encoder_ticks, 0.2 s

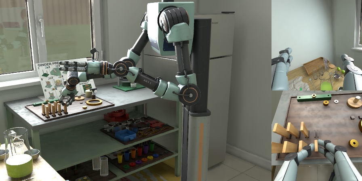R joints 27 -3 58 -35 -70 158, 626 -327 78, 29 -50 -82, -86 -51 0, 4, tips 0 -12 146, 12 9 147, -12 9 147. L joints -14 8 132 -3 -23 91, 548 251 418, 100 -2 8, -1 -98 -18, 126, tips 0 75 145, 12 -74 147, -12 -74 147. Torso joints 897. Base. Camera 404 1561 650, -11 -96 -26, -99 12 -1
2357,2014,2711,1648,1254,3847,4,0,-12,146,12,9,147,-12,9,147,1883,2141,3550,2009,1791,3081,126,0,75,145,12,-74,147,-12,-74,147,897,0,0,2048

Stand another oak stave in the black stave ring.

2357,2014,2711,1648,1254,3847,0,0,11,134,12,-6,140,-12,-8,139,1883,2141,3551,2008,1791,3082,126,0,75,145,12,-74,147,-12,-74,147,897,0,0,2048
